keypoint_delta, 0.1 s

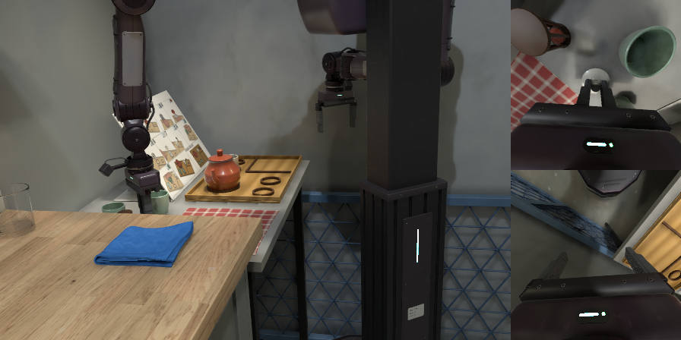R 244 384 1656, 0 100 0, -93 0 -37, 110. L -315 484 1221, 0 100 0, -55 0 83, 18. Base. Camera 515, -2 30 95, 100 7 0

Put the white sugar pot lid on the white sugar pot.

R500500500 L501487501509500486490500515 B500500500
